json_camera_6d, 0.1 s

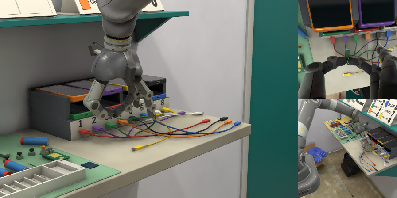R -85 38 1150, -9 88 47, 79 -22 57, 4, tips 0 -15 159, 30 94 176, 0 12 161, -30 94 176. Camera 352, -1 -98 -22
{"arm": {"position": [-0.085, 0.038, 1.150], "rotation": [-0.606, -0.418, 0.676, 0.791, -0.225, 0.570], "gripper": 0.004, "thumb": [0.000, -0.015, 0.159], "index": [0.030, 0.094, 0.176], "middle": [0.000, 0.012, 0.161], "ring": [-0.030, 0.094, 0.176]}}

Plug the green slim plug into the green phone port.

{"arm": {"position": [-0.116, 0.044, 1.150], "rotation": [-0.635, -0.414, 0.652, 0.766, -0.230, 0.600], "gripper": 0.000, "thumb": [0.000, -0.002, 0.150], "index": [0.030, 0.094, 0.176], "middle": [0.000, -0.008, 0.148], "ring": [-0.030, 0.094, 0.176]}}
